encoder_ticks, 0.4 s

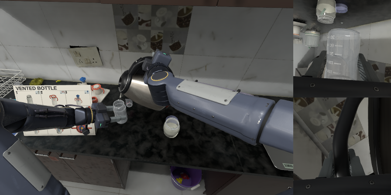R joints -55 21 -12 100 71 -36 -139, 550 46 478, 97 19 -15, -22 38 -90, 23. L joints 8 16 -17 120 -105 -56 41, 464 183 240, 53 -76 -38, 82 57 0, 56. Torso joints 579. Base. Head 7 43. Camera 56 11 738, 72 9 -68, 12 -99 0
1424,2282,1913,3191,2856,1636,466,23,2143,2229,1852,3415,850,1410,2518,56,579,0,0,2048,2127,2538

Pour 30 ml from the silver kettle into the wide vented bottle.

1419,2283,1913,3191,2860,1628,455,1,2143,2230,1852,3416,851,1409,2517,46,580,0,0,2048,2127,2538
